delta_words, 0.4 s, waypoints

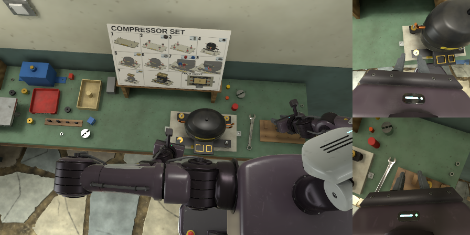R 440 1267 421, -19 87 45, 93 2 36, 34. L -13 1209 308, 13 82 56, 97 0 -23, 32. Base. Camera 1339, 0 95 32, 100 0 0

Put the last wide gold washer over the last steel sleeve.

R right 55 down 10 near 11 tipaway 1 cw 21 tipright 1 L right 0 B500500500
